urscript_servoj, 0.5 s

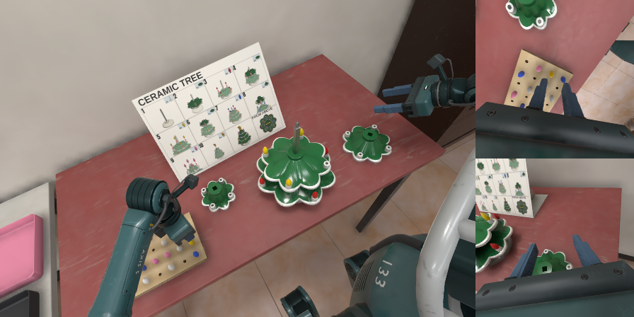R joints 109 94 -103 125 -91 37 4, 470 -311 949, 74 42 -53, 49 -87 -1, 65. L joints 100 71 -85 109 -81 102 -37, 407 343 916, 0 -1 -100, -97 -24 1, 28. Torso joints 259. Base. Camera 128 231 1518, 56 -13 -82, -43 -89 -15
servoj([1.9016, 1.6321, -1.7986, 2.1846, -1.5837, 0.6514, 0.0713]) # right
rq_move(105) # right
servoj([1.7527, 1.2324, -1.4921, 1.9033, -1.4217, 1.7862, -0.6425]) # left
rq_move(191) # left
set_torso([0.259])
set_base([0.000, 0.000, 0.0000])

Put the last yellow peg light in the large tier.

servoj([1.9009, 1.6319, -1.7993, 2.1848, -1.5856, 0.6506, 0.0724]) # right
servoj([1.6922, 1.2779, -1.5839, 1.9335, -1.5036, 1.6559, -0.7297]) # left
